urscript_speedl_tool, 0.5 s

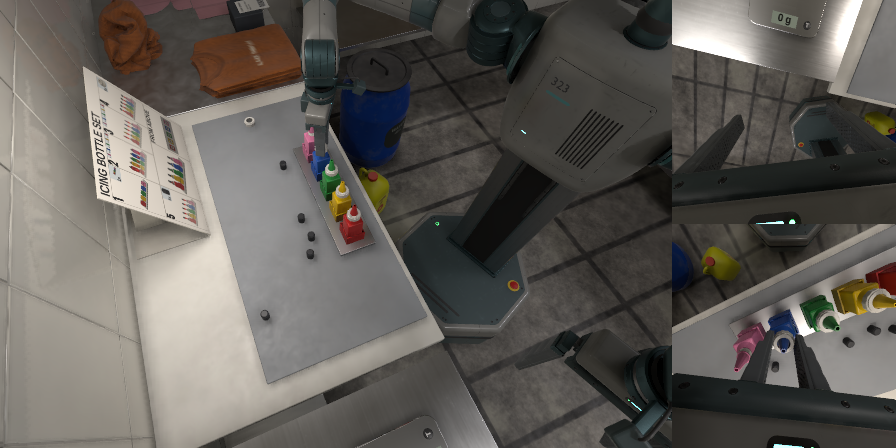R -24 739 651, 0 100 0, -18 0 -98, 31. L 343 579 40, 0 100 0, -69 0 73, 128. Base. Camera 876, 2 87 49, 100 -2 0

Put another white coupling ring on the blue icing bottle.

speedl(in_tool([-0.004, 0.003, 0.001, 0.02, 0.00, 2.14]), a=5) # right
rq_move(201) # right
speedl(in_tool([0.000, -0.001, 0.000, 0.00, 0.00, 0.00]), a=5) # left
rq_move(0) # left
set_base([0.000, 0.000, 0.000])
